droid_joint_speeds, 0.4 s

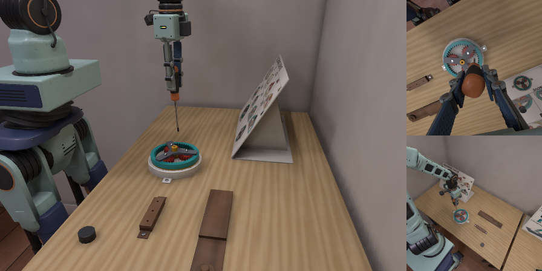R joints -69 20 -55 131 25 41 5, 359 114 252, 0 0 -100, 18 98 0, 32. Torso joints 449. Base. Camera 600 -701 466, -17 89 -42, 98 19 -1

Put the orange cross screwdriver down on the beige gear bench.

[0.35, -0.05, 0.60, -0.14, -0.25, -0.02, -1.67, 0.83, 0.001, 0.000, 0.000, 0.000]
